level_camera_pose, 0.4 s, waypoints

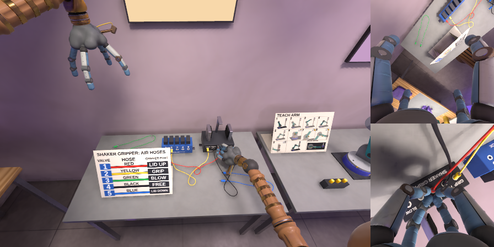R 255 898 662, -34 52 78, -35 -84 41, 11, tips 0 -18 178, 18 7 177, 0 12 175, -9 -2 173. L -361 306 632, 0 100 0, 100 0 4, 195, tips 0 110 179, 110 0 179, 0 -110 179, -110 0 179. Base. Camera 964, 0 70 72, 100 0 0
R564725416466552578465416541011t500500500i500500500m500500500r500500500 L410576408500600500600500504195t500500500i500500500m500500500r500500500 B500500500

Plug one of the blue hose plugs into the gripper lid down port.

R569717408465552578465416541024t500496501i504494501m500509504r488502505 L410577408
